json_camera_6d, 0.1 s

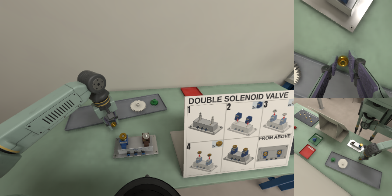R -169 127 527, 8 74 66, -80 45 -40, 26. Base. Camera 475, 0 -77 -64
{"arm": {"position": [-0.169, 0.127, 0.527], "rotation": [0.597, 0.496, -0.630, -0.798, 0.447, -0.405], "gripper": 0.026}, "base": [0.000, 0.000, 0.000]}

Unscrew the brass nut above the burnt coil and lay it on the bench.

{"arm": {"position": [-0.181, 0.136, 0.515], "rotation": [0.689, 0.262, -0.676, -0.669, 0.589, -0.453], "gripper": 0.000}, "base": [0.000, 0.000, 0.000]}
